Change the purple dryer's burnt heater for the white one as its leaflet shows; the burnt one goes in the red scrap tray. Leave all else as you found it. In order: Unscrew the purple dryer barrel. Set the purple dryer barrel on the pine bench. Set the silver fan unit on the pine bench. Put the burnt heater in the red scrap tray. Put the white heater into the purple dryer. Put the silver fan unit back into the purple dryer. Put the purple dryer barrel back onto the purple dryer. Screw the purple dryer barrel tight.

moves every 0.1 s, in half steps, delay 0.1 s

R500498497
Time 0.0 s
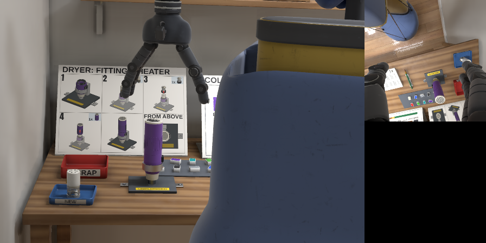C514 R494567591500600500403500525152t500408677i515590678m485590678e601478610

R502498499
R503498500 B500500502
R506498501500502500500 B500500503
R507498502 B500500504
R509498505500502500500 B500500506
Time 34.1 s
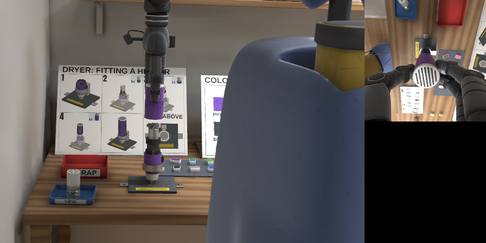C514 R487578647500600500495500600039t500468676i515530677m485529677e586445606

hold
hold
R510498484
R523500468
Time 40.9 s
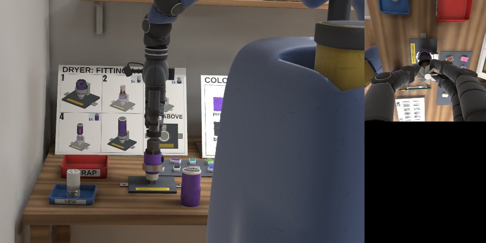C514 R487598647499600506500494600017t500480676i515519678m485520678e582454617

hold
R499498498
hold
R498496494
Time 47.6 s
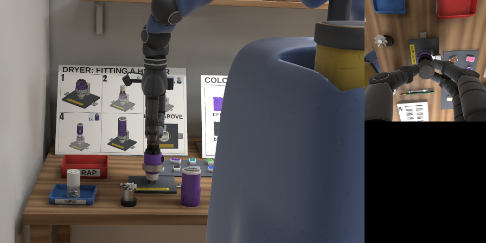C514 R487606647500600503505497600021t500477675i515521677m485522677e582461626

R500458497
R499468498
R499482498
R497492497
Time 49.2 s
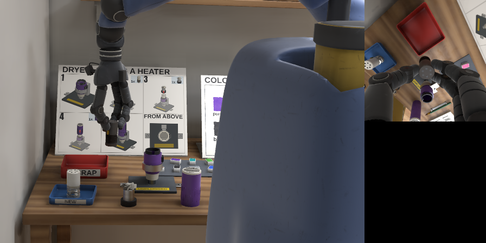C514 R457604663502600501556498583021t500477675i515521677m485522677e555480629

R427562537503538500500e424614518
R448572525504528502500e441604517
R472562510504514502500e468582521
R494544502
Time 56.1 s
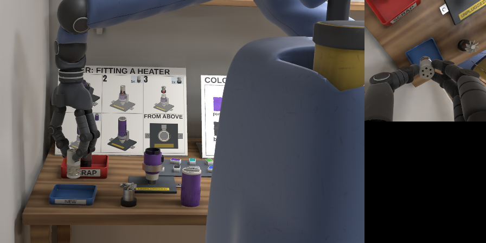C514 R437613620502600499586497449022t500478676i515522677m485523678e541499632

R549476525500446500500t500518493i500486495m500483494
R565468535500428500500t500520492i500484494m500481493
R573462539500420500500t500523490i500482493m500479492
R574462540500418500500t500524490i500481493m500478492
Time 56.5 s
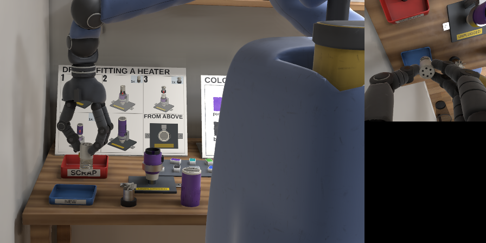C514 R446609624503600500599497484022t500478676i515522677m485523678e550491634

R573464539499418498500
R573464539499416498500e566440490
R573466539500416500500
R574468537502416499500
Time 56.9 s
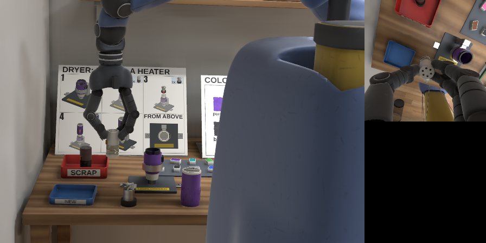C514 R462601633502600501590497544021t500478676i515521677m485522678e565477633

R573474539500416497500
R570482538499418498500
R566490537500424500500
R559498532502432499500
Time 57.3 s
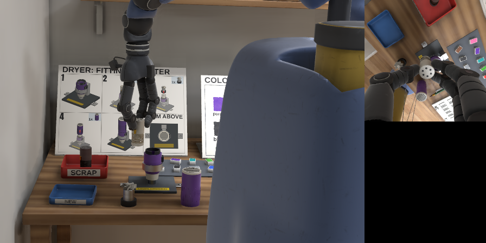C514 R478596642501600503547497588021t500478676i515521677m485522678e580466630

R538508518502456499500
R515514506500480500500e503498500
Re494502502
hold
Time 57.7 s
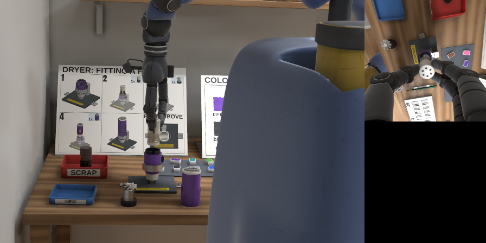C514 R487598646500600503514497599021t500478676i515521677m485522678e587463630

R499498496502500499500
R500498497
hold
R497504497
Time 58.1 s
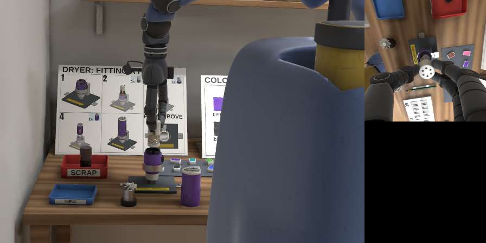C514 R487599646501600504513496599021t500478676i515521677m485522678e586462629

R497510497
R497514497
R497514497
R497518497
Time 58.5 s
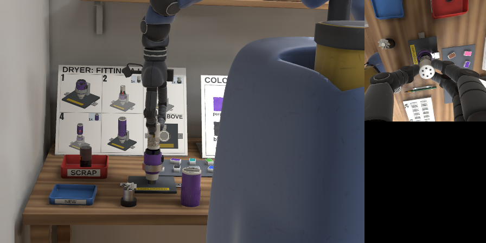C514 R487601646501600504513496599021t500478676i515521677m485522678e586463630

R499522498500498500500
R500526497
R499530496
R499528496
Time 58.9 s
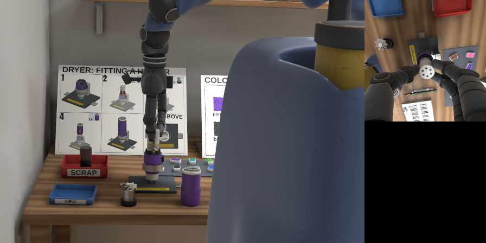C514 R487606646501600504513496599021t500478676i515521677m485522678e584466632

R497524497
R500518497
R500512497
R499504498
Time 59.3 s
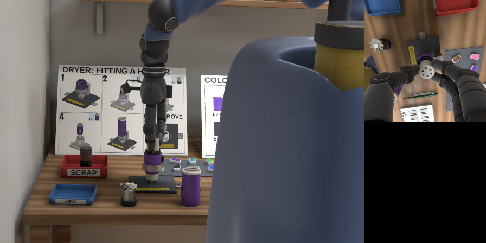C514 R487612646501600504513496599021t500478676i515521677m485522678e582469634

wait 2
Rt500518493i500486495m500484494
Rt500506498i500495498m500494498
Rt500499500i500501500m500501500
Rt500498500i500502500m500502500
R499498496t500497500i500503500m500503500
Rt500496500i500504500m500504500
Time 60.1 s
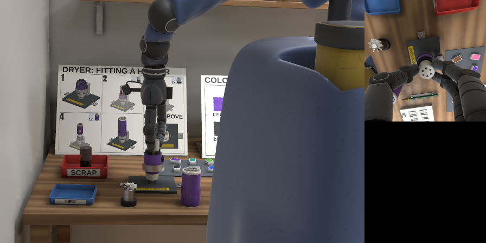C514 R487612646501600504513496599025t500476676i515523677m485524678e582469635

R499498498t500487500i500513500m500512500
R499496498t500489501
R500482497i500508501m500507500
R498468494m500503500
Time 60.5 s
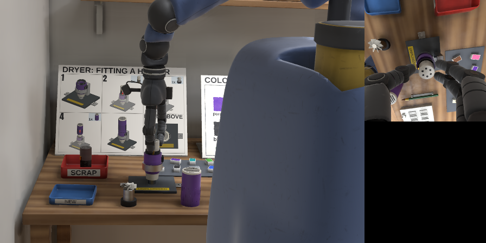C514 R486612646501600504513496599045t500466676i515533677m485533678e582469635

R490454475500504500500t500498500i500502501m500502500
R482450453502506499500i500501500
R473478429502508499500m500501500
R469518414502510499500t500499500
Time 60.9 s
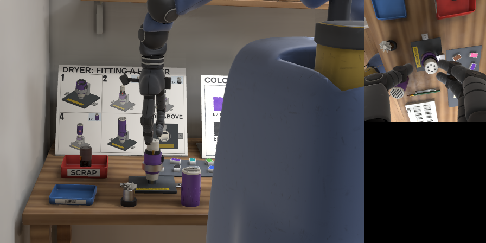C514 R485604642501600504515496599051t500462677i515536678m485537678e583465631

R466548414500512500500
R470560419500510500500
R472562425500510500500e440534500
R475556428501508502500e442532498
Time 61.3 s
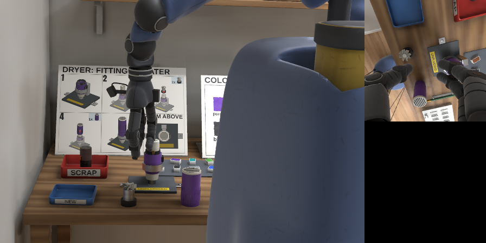C514 R479610626501600505522495597052t500462677i515537678m485537678e572469630

R480542444501506502500e457528501
R487526465
R493512482498502501500
hold
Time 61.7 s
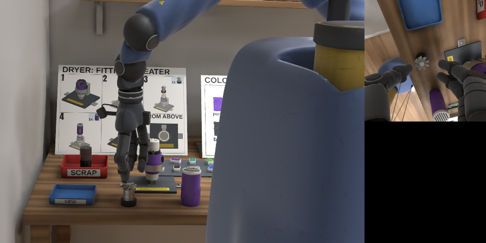C514 R474622613502600506527494596052t500462677i515537678m485537678e562474629

hold
hold
R499510496
R498526494
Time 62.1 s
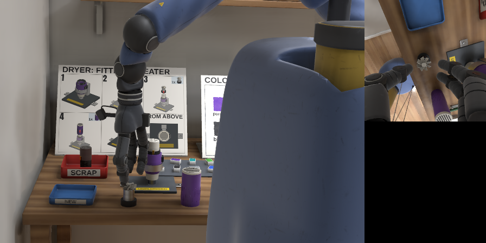C514 R473622612501600505528495596052t500462677i515537678m485537678e562475629

R498542494
R497550497t500505500i500496500m500496500
R499544498t500512500i500488500m500488500
R502532499t500512500i500488500m500488500
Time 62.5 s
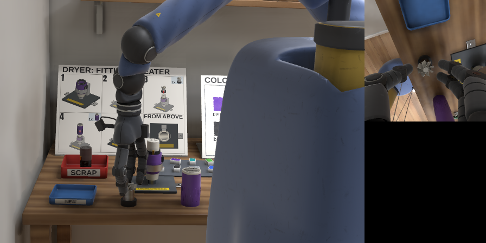C514 R473629612501600505528495596052t500462677i515537678m485537678e558480631

R502516499t500513500i500488500m500488500
R500504497t500513500i500487500m500487500
Rt500502499i500498499m500498499
Rt500505498i500495499m500495499
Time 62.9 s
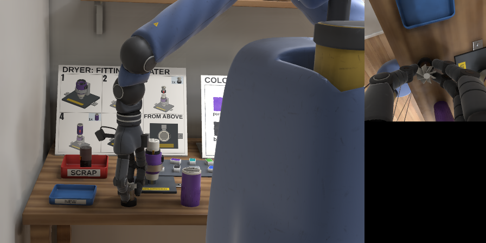C514 R473635612501600505528495596021t500478677i515522678m485522678e557483633

Rt500509496i500493497m500494497
Rt500512495i500491497m500491497
Rt500511496
hold
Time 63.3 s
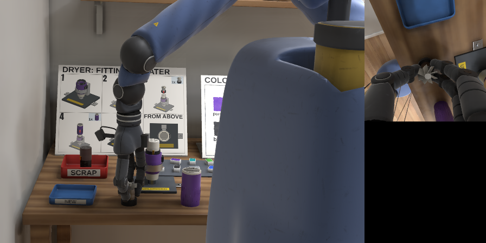C514 R473635612501600505528495596017t500480676i515520678m485520678e557483633

hold
R500496497
R500486497
R499472498
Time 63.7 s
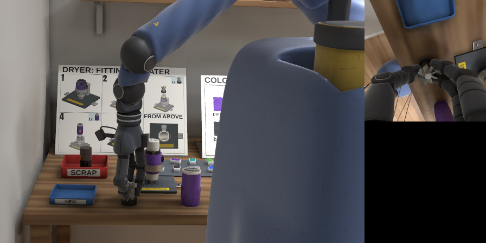C514 R473635612501600505528495596017t500480676i515520678m485520678e557483633

R499452498
R500438500e520462481
R502446499e516466482
R500462497e510482490
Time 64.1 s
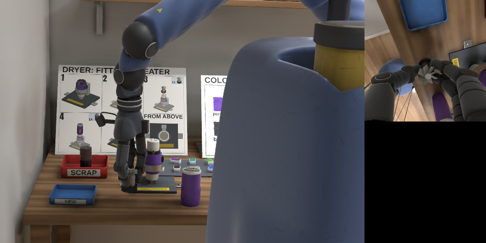C514 R473626612501600505528495596017t500480676i515520678m485520678e560477630

R499482498e503496497
Re500502500
R499498498
hold
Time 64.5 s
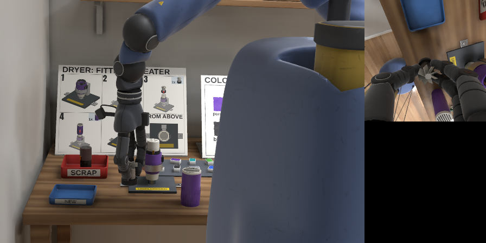C514 R473622612501600505528495596017t500480676i515520678m485520678e562474629

R502494499
R504488507
R507476518
R512456534
